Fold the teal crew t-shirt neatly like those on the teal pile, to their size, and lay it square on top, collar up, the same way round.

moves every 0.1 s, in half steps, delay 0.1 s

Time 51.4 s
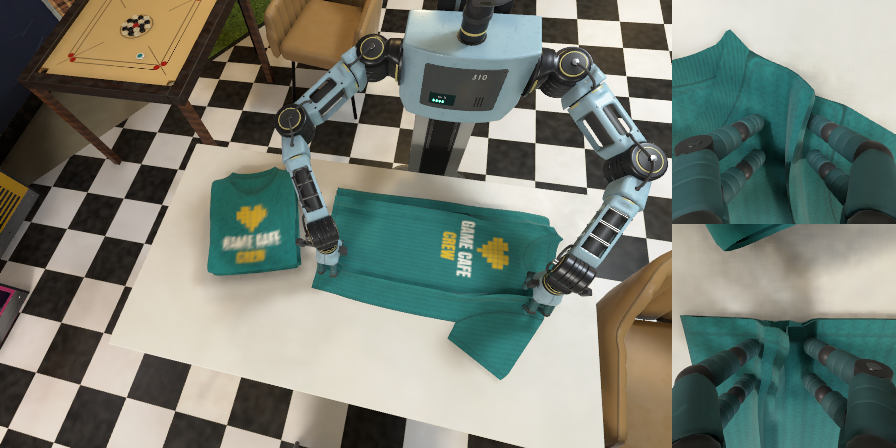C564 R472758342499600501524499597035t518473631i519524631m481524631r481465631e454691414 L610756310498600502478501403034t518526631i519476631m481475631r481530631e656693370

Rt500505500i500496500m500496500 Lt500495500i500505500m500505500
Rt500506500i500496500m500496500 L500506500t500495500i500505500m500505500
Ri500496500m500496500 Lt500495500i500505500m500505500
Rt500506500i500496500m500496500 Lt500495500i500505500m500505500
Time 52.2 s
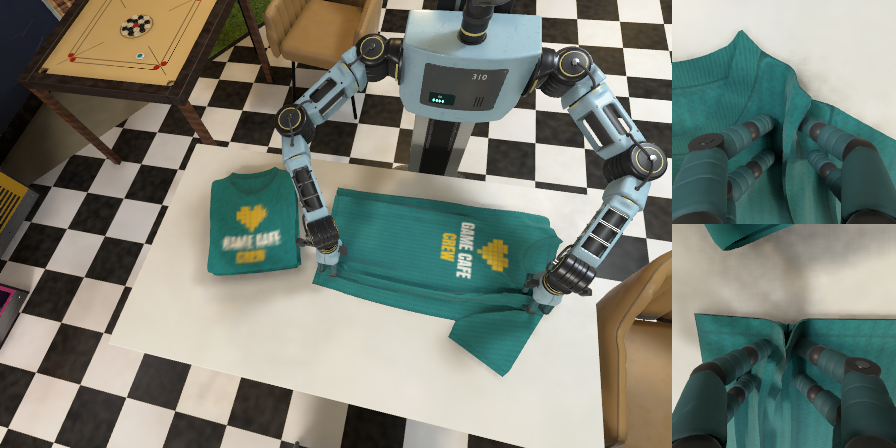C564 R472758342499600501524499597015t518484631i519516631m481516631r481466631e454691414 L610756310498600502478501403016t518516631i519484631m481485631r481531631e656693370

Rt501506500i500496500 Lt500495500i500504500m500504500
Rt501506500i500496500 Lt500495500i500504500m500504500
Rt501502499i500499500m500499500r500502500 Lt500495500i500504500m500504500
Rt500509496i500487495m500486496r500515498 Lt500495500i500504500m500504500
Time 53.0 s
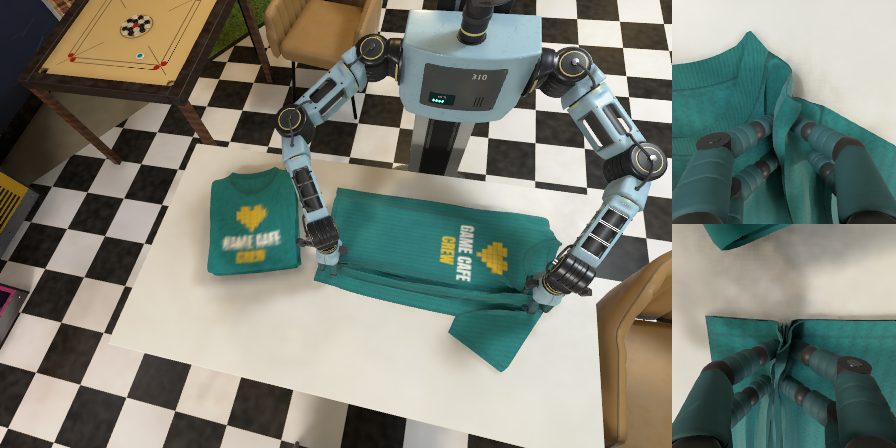C564 R472758342499600502524499597001t518492630i519509629m481503626r481483628e454691414 L610756310498600501477501403006t518510631i519488631m481492631r481531631e656693370

Lm500505500
Lm500505500
Lt501497499i500504499m500504498r500496500
Lt501488495i500516493m500515491r500482496
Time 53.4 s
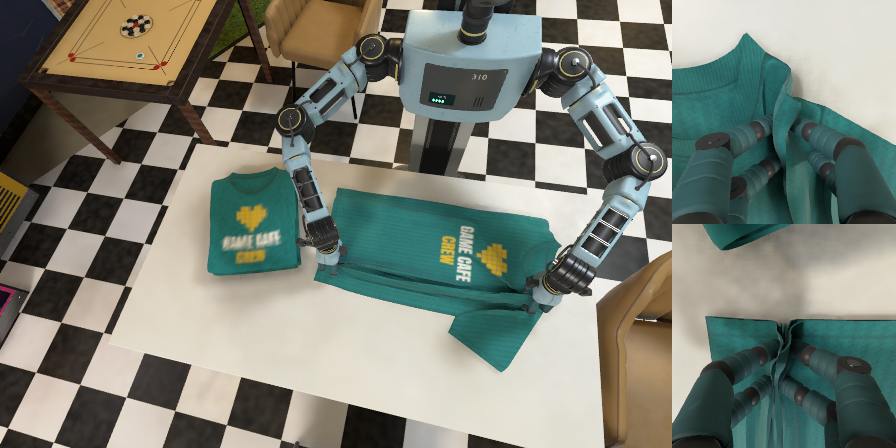C564 R472758342499600502524499597000t518492630i519509629m481503626r481483628e454691414 L610756310498600502477501403006t518510631i519488631m481496631r481531631e656693370

Lt500480489i500529483m500527481r500469489
Lt500475485i500535476m500531475r500463483
Lm500526478
Lr500470485
hold
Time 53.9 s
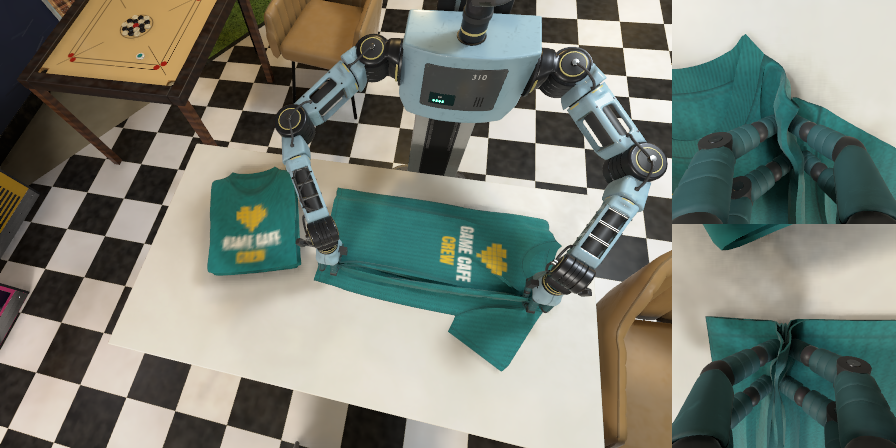C564 R472758342499600502524499597000t518492630i519509629m481502626r481483628e454691414 L610757310498600501477501403000t519508630i519492630m481504627r481520629e656693370

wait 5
Rt500526484i500464474m500473480r500529484 Lt500473483i500536473m500529475r500466482
R498502500t500528482i500462470m500471477r500532481 Lt500472481i500538470m500531472r500464479
Ri500461469m500470476 L501502502t500471481i500539469m500531471r500463478
Rt500529481r500533480
R500500500
hold
hold
hold
hold
R500500502
hold
hold
R499490504 L505490505
R497480505 L506478508
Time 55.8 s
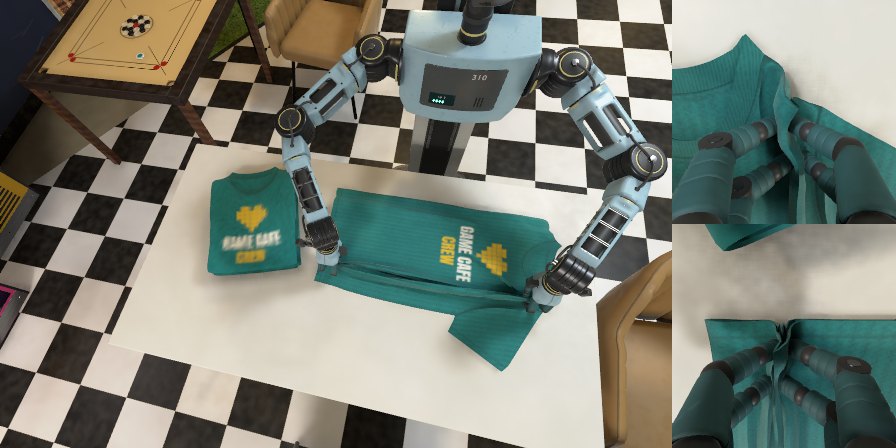C564 R471758341499600502524498597000t518492630i519509629m481502626r481483628e454691414 L610757310498600502477501403000t519508630i519492630m481504627r481520629e656693370

R495464511 L510460511
R495450519 L509446514
R500442527 L510438521
R503438531 L508438528
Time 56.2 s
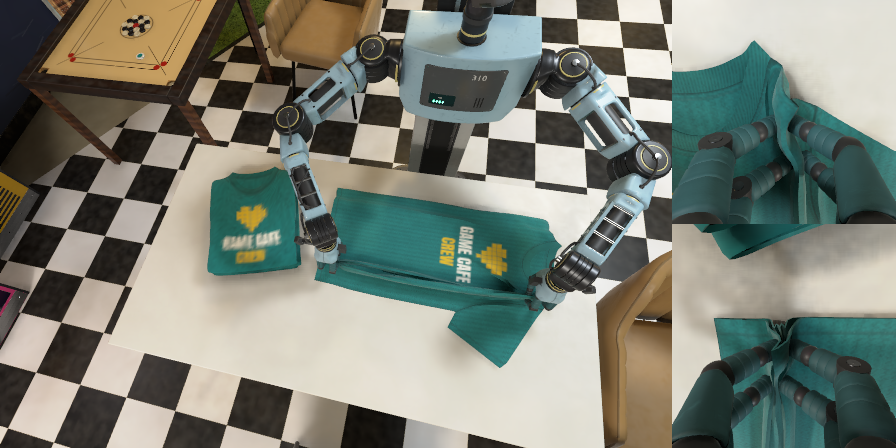C564 R471753343499600502524499597000t518492630i519509629m481502626r481483628e452689417 L611751312498600502478501403000t519508630i519492630m481505627r481520629e659691371

R506440536 L508442535
R507442541 L509444539
R508446545 L512446544
R511446550 L511446548
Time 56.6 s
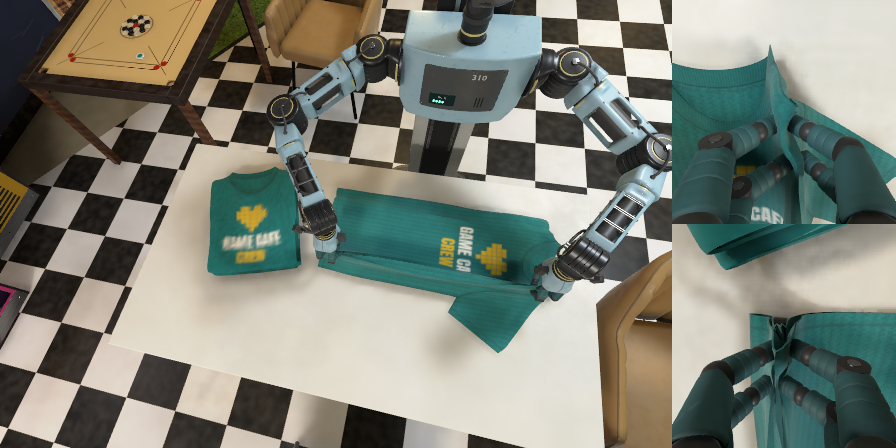C564 R472744348499600501524499597000t518492630i519509629m481502626r481483628e448686421 L613742316498600501478501403000t519508630i519492630m481505627r481520629e664688374

R513446550 L513448552
R513444552 L514448555
R513446552 L514448553
R510446554e484476533 L514448553
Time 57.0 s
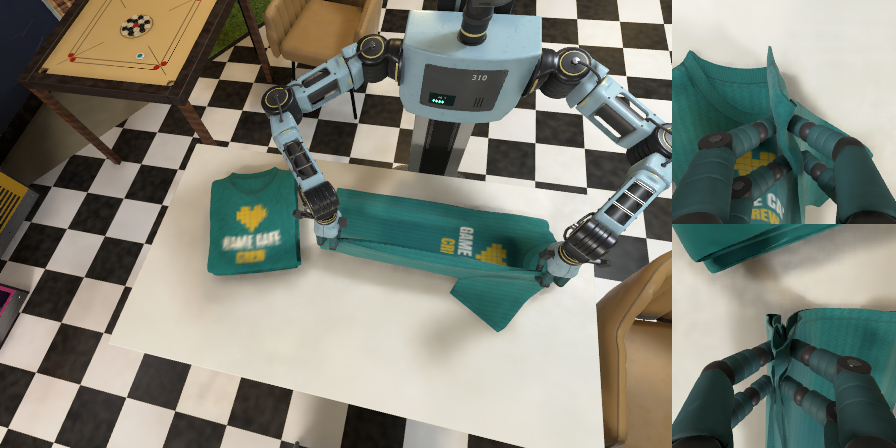C564 R473736355499600501524499597000t518492630i519509629m481502626r481483628e445683427 L614735324498600501478501403000t519508630i519492630m481505627r481520629e669685378

R511446552 L513446552
R511446550 L515446551
R511448550 L513446550
R513450550 L513446550
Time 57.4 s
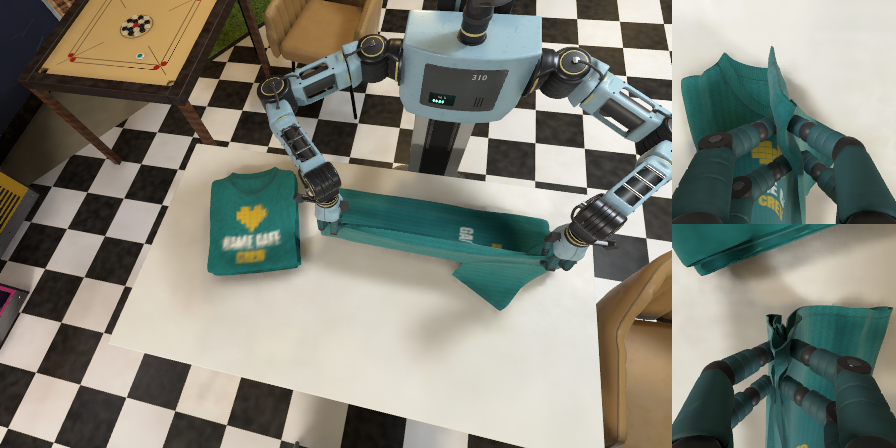C564 R475727363499600501524499597000t518492630i519509629m481502626r481483628e443679432 L616726331498600501478501403000t519508630i519492630m481505627r481520629e674682382

R513450550 L513446550
R513450550 L515448551
R511450552 L513448550
R511450552 L513448552
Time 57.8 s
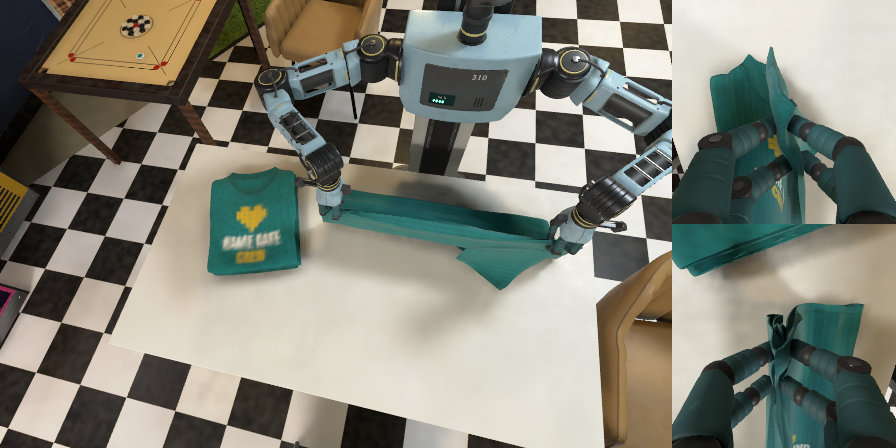C564 R477720370499600501524499597000t518492630i519509629m481502626r481483628e441677437 L618719339498600501478501403000t519508630i519492630m481505627r481520629e677680386

R511448552 L511446552
R511450552 L511448552
R510450554 L511448552
R510452554 L513450552
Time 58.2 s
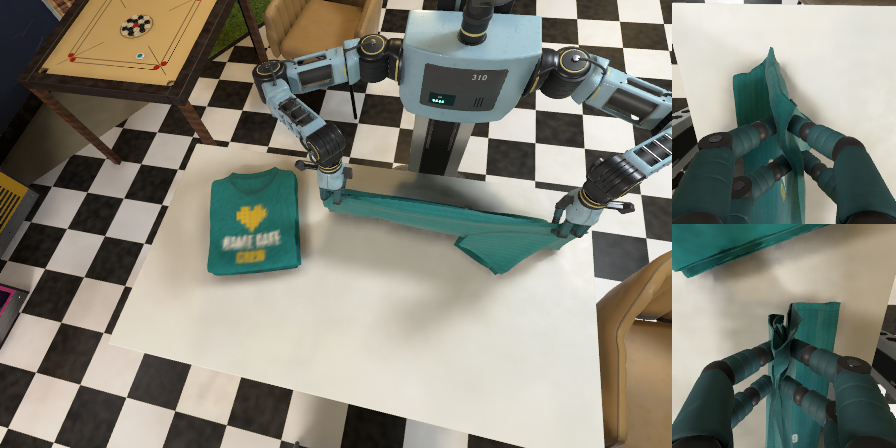C564 R479713378499600501524499597000t518493630i519509629m481502626r481483628e440675442 L620711346498600501478501403000t519508630i519492630m481505627r481520629e680677389

R509454551 L511452548
R508460545 L512458544
R508466537 L508466535
R506474526 L506476528
